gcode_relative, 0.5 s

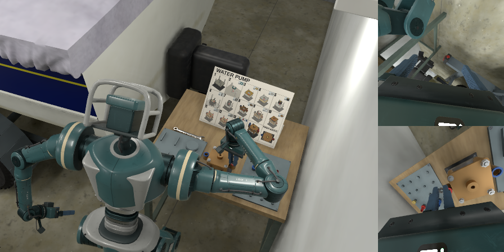R 333 -364 952, -4 -11 -99, 36 92 -12, 12. L 82 390 557, 61 -46 -64, 18 87 -46, 110. Base. Camera -761 -391 2283, 67 15 -72, 27 -96 6

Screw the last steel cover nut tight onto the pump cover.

T1 G91 G1 X-4.0 Y22.3 Z-1.5 A-0.2 B-0.2 C46.2 S7.0
